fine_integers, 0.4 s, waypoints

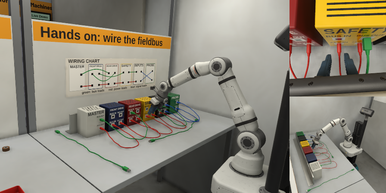R 707 -38 80, 47 -3 -88, -4 -100 1, 30. Base. Camera -142 1169 510, 59 -78 -21, -79 -61 6
70736,-3830,8015,30286,-531,7627,2972,0,0,0

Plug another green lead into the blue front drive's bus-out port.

65540,296,10587,30744,3542,7765,2972,1,0,1
